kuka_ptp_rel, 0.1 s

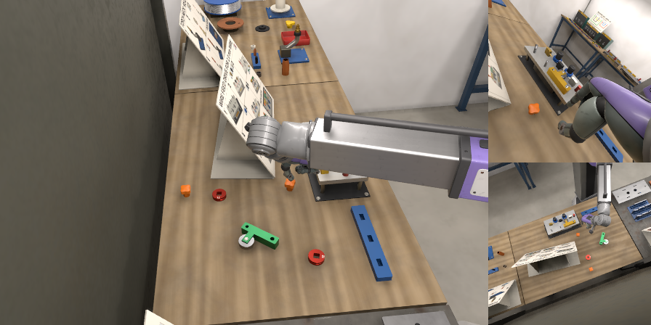R joints 32 87 238 -35 -109 127, 555 -445 125, -3 -10 -99, -95 -30 6, 16, tips 15 23 122, 15 72 123, 6 36 87, -8 31 78, -19 32 70. Torso joints 708. Base. Camera 815 267 834, -12 -74 -67, -98 20 -5

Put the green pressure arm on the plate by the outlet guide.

PTP_REL {A1 -1.04, A2 -0.24, A3 2.6, A4 0.07, A5 0.60, A6 -1.41}
GRIP(15.9)
